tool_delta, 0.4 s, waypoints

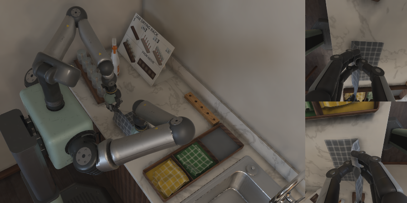R 36 1298 829, 4 99 12, -81 10 -58, 0, tips 0 -8 145, 23 -3 145, 0 10 148, -23 0 145. L -109 1285 1022, 11 99 2, 81 -10 58, 0, tips 0 5 146, 23 1 146, 0 -11 149, -23 1 146. Base. Camera 2320, 6 76 64, 100 -8 0

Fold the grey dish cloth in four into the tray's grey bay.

R504470512485501501500t500508496i500501501m500490496r500498499 L497534513514501499500t500495498i500500500m500509497r500500500 B500500500
